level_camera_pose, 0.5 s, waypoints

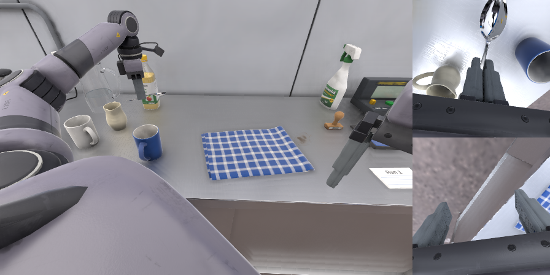R 204 176 110, 0 100 0, -68 0 73, 94. L -227 259 575, 0 100 0, 34 0 -94, 6. Head 47 38. Camera 417, 0 61 79, 100 0 0
R551544278500600500432500573094 L443565394500600500534500406006 E500500

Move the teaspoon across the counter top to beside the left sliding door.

L413557359500600500517500401000
